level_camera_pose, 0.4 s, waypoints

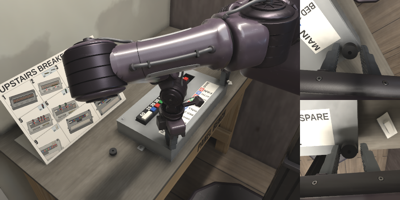R 308 669 906, 1 100 0, 57 0 82, 36. L 60 667 572, 0 100 0, 28 1 -96, 36. Base. Camera 1572, -1 65 76, 100 1 0
R577667477501600500557500582036 L515667393500600500528501404036 B500500500

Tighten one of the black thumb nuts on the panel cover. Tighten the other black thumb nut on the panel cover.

R577667477501600500527500596036 L515667393500600500557500418036
